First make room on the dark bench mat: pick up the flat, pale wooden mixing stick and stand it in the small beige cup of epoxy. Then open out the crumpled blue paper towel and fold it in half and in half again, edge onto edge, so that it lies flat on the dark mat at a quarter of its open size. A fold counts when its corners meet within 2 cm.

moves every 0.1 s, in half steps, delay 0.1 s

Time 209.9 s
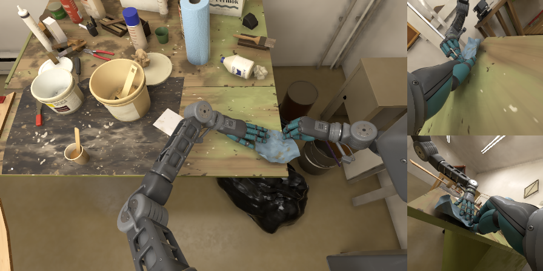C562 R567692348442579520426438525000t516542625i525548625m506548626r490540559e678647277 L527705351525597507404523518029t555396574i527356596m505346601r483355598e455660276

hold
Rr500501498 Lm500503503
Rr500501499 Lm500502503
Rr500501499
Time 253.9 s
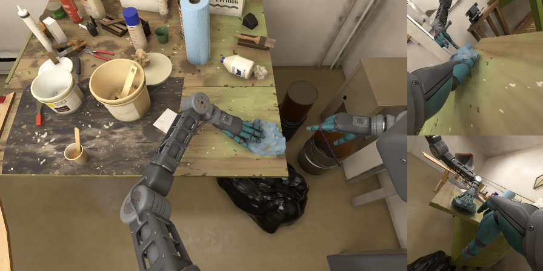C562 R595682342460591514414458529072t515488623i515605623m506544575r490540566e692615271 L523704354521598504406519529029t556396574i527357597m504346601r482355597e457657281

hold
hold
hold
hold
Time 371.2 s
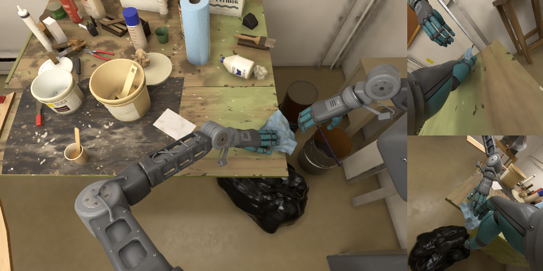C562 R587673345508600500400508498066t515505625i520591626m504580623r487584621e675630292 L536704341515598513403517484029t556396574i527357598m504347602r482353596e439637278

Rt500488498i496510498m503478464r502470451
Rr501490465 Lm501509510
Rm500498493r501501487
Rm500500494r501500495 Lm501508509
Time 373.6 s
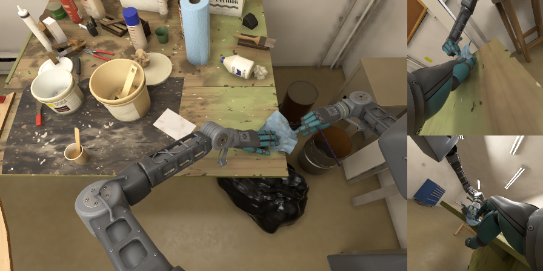C562 R583697353428565476438424480039t515510624i515584626m506544574r490540566e654658292 L535705341513598512402515484034t556396574i527352591m504342595r482353595e439637278

R467502487498500501500t500501500e497504500 Li501512513m500520520
R467500487500500503500e498504497 Li501512513m500521521r500501499
R467502487498500504500t500504500i500496500e493506498 Li501513513r500501499
R474502490t500508500i500492500m500500499r500500499 Li501513514m500522521r500500498
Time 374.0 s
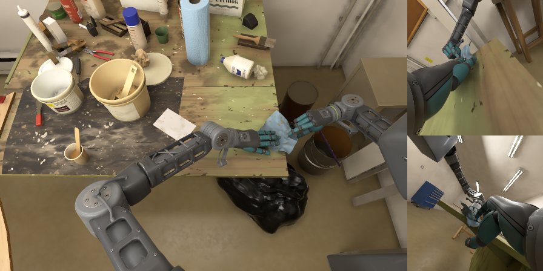C562 R577698352426563475441422480039t515510624i515584626m506544574r490540567e652659293 L535705341513598513402515484033t556396574i527353593m504343596r482354597e438637278

R484500492t500502500i500497500m499500500 Li501513514r501499496
Rt500510499i500490499m500500499 Li501513514m500522521r500498495
Rt500498500i500502500m500500501 Li501515515m500523522r500498496
Li501516516r500501502
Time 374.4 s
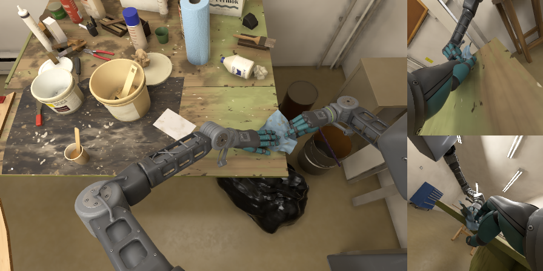C562 R573697351425562475441421481030t515516624i515577625m506544574r490540566e651660293 L535705341514598513402516484032t556396574i527354593m504343597r483354595e438637278

Rt500498500i500502500 Li501517516m500525523r500501503
Li500517516m500527524r500503504
R498500497t500505500i500495500 Li500517516m500528524
Rt500509499i500492499m500500499 Li501517516m500528524
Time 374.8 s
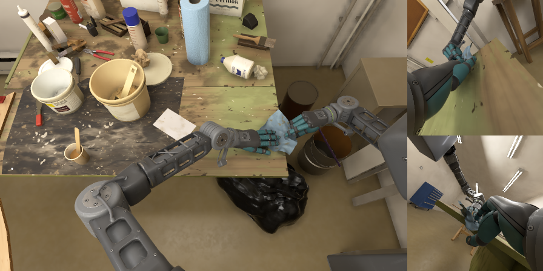C562 R573697351425562475441421481030t515516624i515578625m506544575r490540566e651660292 L536705341514598513403516484031t556396574i527355595m504344599r482354596e438637278

Rt500503500i500497500
R498500497t500511498i501490498m500500498r500500499
Rt500501501i500498501m500500501r500500501 Li500517515
Rt500508499i500492499m500500499r500500499
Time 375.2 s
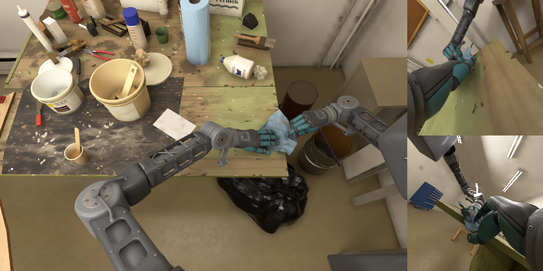C562 R573697351425562475441421481020t515523624i515571625m506544574r490540565e651660293 L536704341515598513403517484030t556396574i527356596m505345600r482356597e438638278

Rt499497501i499502501m500500501r500500501
Rt500504499i500496499r500500499 Lm500528522
R496500495t501510498i501490498m500500498r500500498
Rt502519495i503481494m500500497r500500497 Lm500528523
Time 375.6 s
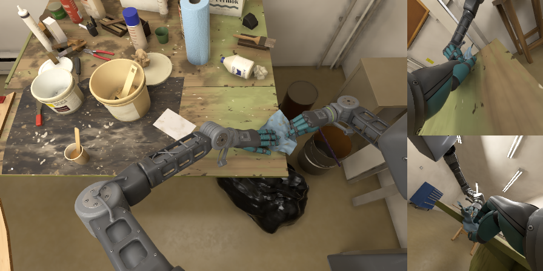C562 R573697351425562475441421481009t515529623i516564624m506543573r490540565e651660292 L536704341515598513403517485029t556396574i527357597m504346601r482356597e438638278

R498500497t503527490i505474489m500500497r500500497 Lm500528522
R498500497t503526488i505476488m500500497r500500497
Rt503523489i505478489m500500497r500500497 Lm500529523
R498500497t503524488i505477488m500500497r500500497
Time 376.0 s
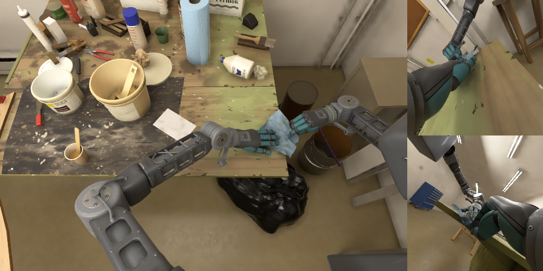C562 R573697351425562475441421481000t516541620i517553621m506543570r490540561e651660292 L536704341515598513403517485029t556396574i527357597m504346601r482356597e438638278

R500500497t503525487i505476487m500500497r500501497
R503498498500500497500t503526486i505475486m500500497r500501497
R506500498502500496500t504527487i506474486m500500497
R503500498502500496500t504527486m500500497r500501498
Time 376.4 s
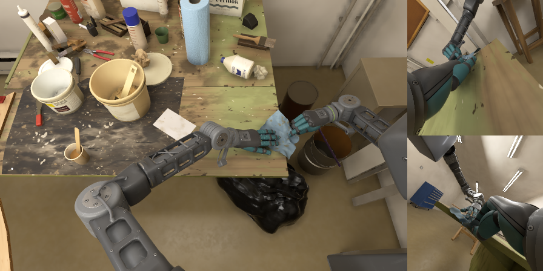C562 R574696351426563475440422481000t515542621i517553622m507544566r490541557e652660292 L536704341515598513403517485029t556396574i527357597m504346601r482356597e438638278

R503502498t505528486i506473485m500501498 Li501515514m500529523
R503502498500500497500t505528485i506472483m500501498r500501499
Ri506471483m500501499r500501500
Rt505529485 Lm500530523
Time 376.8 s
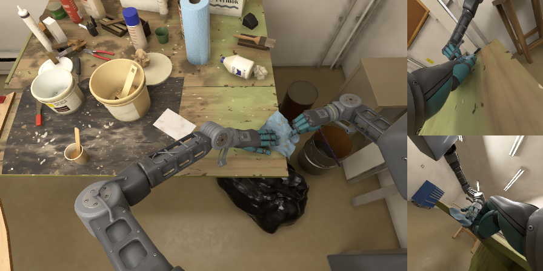C562 R575696351427564475439423480000t514543621i517553623m507545563r490542556e653659292 L536704341515598513403517485030t556396574i527356597m504346601r482356597e438638278

Rt505529484
Ri506470482
Rt505530483i506469481
R500500497
hold
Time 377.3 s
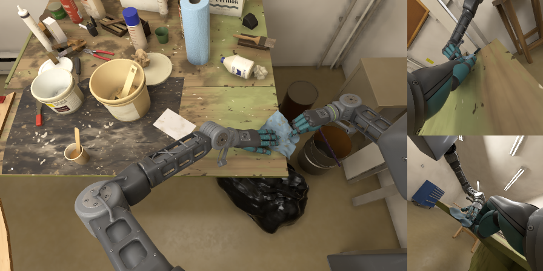C562 R575696351427564476439423480000t514543622i517553624m507545563r490543556e653659292 L536704341515598513403517485030t556396574i527357597m504346601r482356597e438638278

hold
Ri506469481
Li501515513
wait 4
R502500499
R506496501500498500500
R508492504 Li501514513
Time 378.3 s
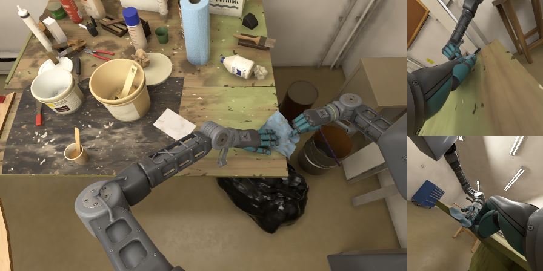C562 R575696351427564476439423480000t514543622i517552624m507545563r490543556e653659292 L536704341515598513403517485029t556396574i527357597m504346601r482356597e438638278

R509490505500496500500
R512488506t506530483i506468480
R513490507500498500500 Lm501530523
R517490509500498500500
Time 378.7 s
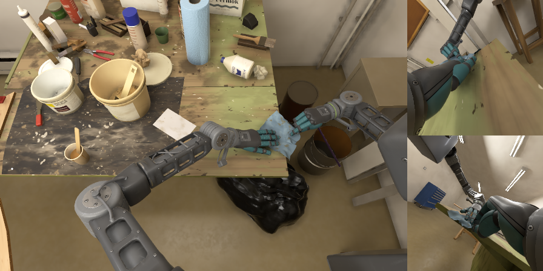C562 R575694352428564473440423479000t513545621i517553624m507545563r490543556e652658294 L536704341514598513403516484030t556396574i526356597m504346601r482356597e438637278

R519492511t507529483i507466479
R521492511t507529483
R525490513502500499500
R528490513
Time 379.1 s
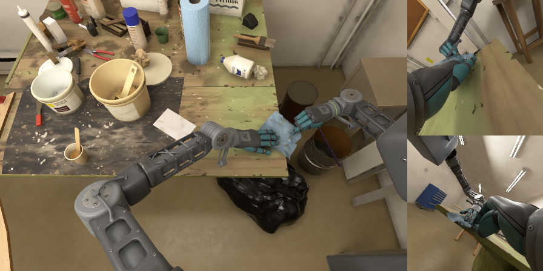C562 R576694352428564472440423478000t513545622i517554625m507545563r490543556e651658295 L536704341514598513403516484030t556396574i526356596m504346601r482355597e439637278

R531488517502500499500t507530483 Li503516514
R532490515 Li503516515
R531488517500500500500 Li503517515m503530524
R532488515500500500500i508464478 Li504517515
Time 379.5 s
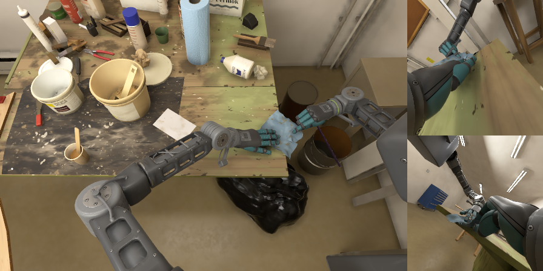C562 R578693353429564471441423477000t512546622i517555625m507545563r490543556e651657296 L536704341514598513403516483031t556396574i525355595m502345600r482355597e439637279

R531488517i508462477 Lm504531524
R529488515 Li504518516
R527490512502502499500 Lm505531525
Li504518515
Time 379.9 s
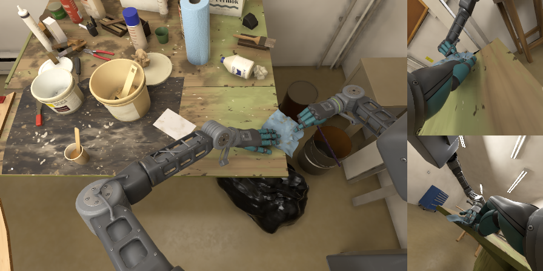C562 R579692354429564470441423476000t512547621i516557626m507545563r490543556e650656297 L536704341513598513403515483031t556396574i526356596m502344599r482355597e439637279

Ri508461476 Li504518516m506531525r500500501
Rt508528483 Lr500501502
Li504518516m506531525
Rt508523486 Li504518516m506531525r500501501
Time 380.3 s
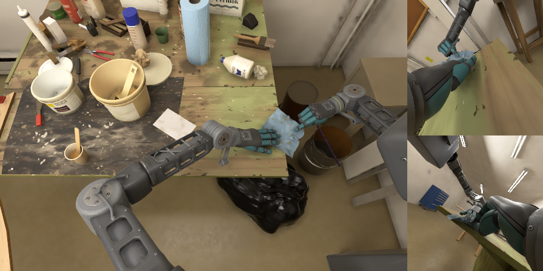C562 R580692355429564470441423476000t511552619i516559627m507545563r490543556e650656297 L536704341513598512403515483031t556396574i526356596m503344599r482355597e439637279

hold
Ri508458475 Lm506531525
Lm506531525
Li504519517
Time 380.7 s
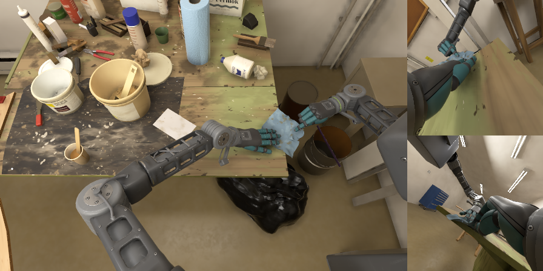C562 R580692355429564470441423476000t510554618i517559627m507545563r490543556e650656297 L536704342513598512403515483031t556396574i527356596m503344599r482355597e439637279

Lm507531525
hold
hold
Lm506532525
Li502519517m505530523
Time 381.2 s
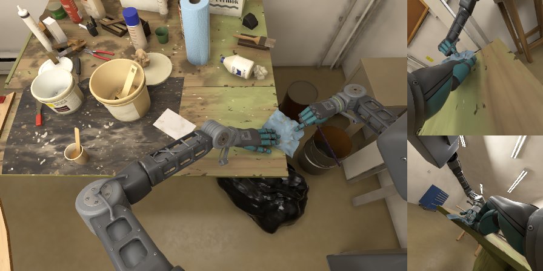C562 R580692355429564470441423476000t510554618i517559627m507545563r490543556e650656297 L536704342513598512403515483030t556396574i528356596m505346601r482355597e439637279

hold
Lm503530523
Li503518516
Li502519516
R514494505 L485538484m502530523
R510494503500504500500 L486534485
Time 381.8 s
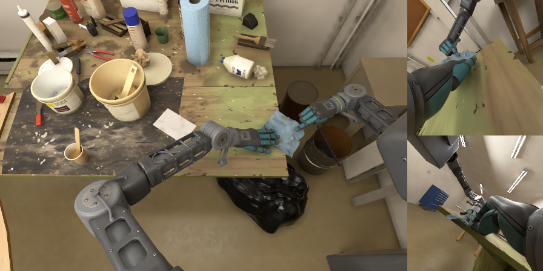C562 R580692355429564470441423476000t510554618i517559627m507545563r490543556e650656297 L536704342514598513403516482030t556396574i527356597m506346601r482355598e439637278

R506496501 L486530485493504523500
R503496500500506500500 L489526486m502529522
R499498498 L489522486491504525500
R496498498500504500500 L490518487491504525500
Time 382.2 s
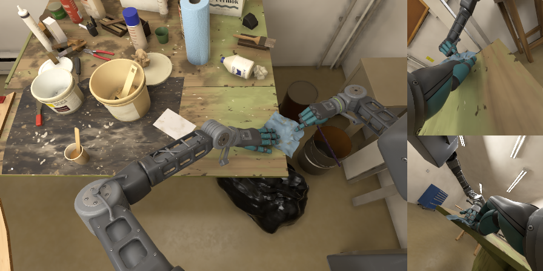C562 R580692355429564472440423477000t510554618i517558627m507545563r490543556e651656296 L536703341512598513403515482028t556396574i527358599m505348603r482355598e439636279

R496500498 L493512488492504529500i503515512m502527520
R499500498500502500500 L493508488492504532500i503513510
R500500497500504500500 L493506491492506532500i503511508m502523517
R501500494 L492508496492506529500i503508506e527472535
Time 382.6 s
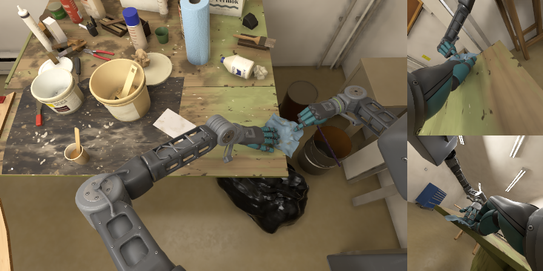C562 R579692355428564473440423478000t510553619i517557626m507545563r490543556e652657295 L537700341505599512402507483023t556396574i527363604m505352607r482355598e440634282

R501500492500508500500i507460476 L490512503493510523500i503506505m502521515e526480530
R500500490502510499500 L486518511493514521500i502502502m502520515
R500500490500512497500 L485522517495516516500i501500501m502519514
R497500490499512498500i507463477 L486522518495516514500i499500500m500518514
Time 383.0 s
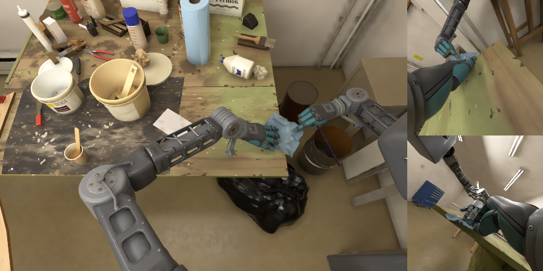C562 R579692353427565476438424480000t509553619i517554626m506545563r490543556e655657292 L536698343499599510401500489022t556396574i530365605m506353608r482355598e443631285

R498500491500512500500e530498479 L486522518495514514500i498498499
R500498490500512500500t511518489i503485489e530498479 L486520521497512515500i497497497m498517514
R501498489502512499500e526502475 L487520523497512515500i497496496m497517514
R499500488499512498500e521508471 L488520524497512515500i497496496
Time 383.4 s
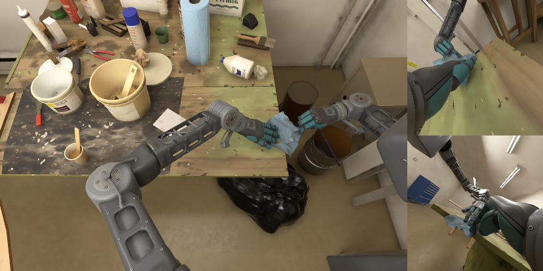C562 R578692352426565482436424485000t508556616i520534617m506546562r490543556e660657289 L535698347499599510400499500025t556396574i529362603m509350606r482355598e446632287

R496500488500512500500t511517490e518510471 L490518523497512512500i499496496m496518515
R497500490502512499500e516510472 L487518523498512514500i500497497
R499500488502512499500 L487518523498512514500m495517514
R497500490499512498500 L487518523498512514500m494517514
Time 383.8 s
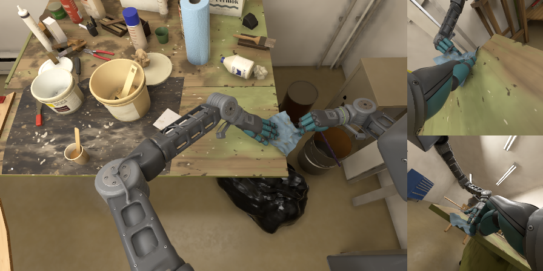C562 R578691350426566488435425490000t508557616i520534617m506546562r490543556e664659283 L534698352500599510401499511028t556396574i527357598m509349604r482355598e450633290

R497502490499510498500 L490518520499510511500m494517514
R498500491500508500500t510516491 L489516516499506511500m493517514
L490516510500502513500m493516514r500501501
R500500497500502500500 Lm493516514
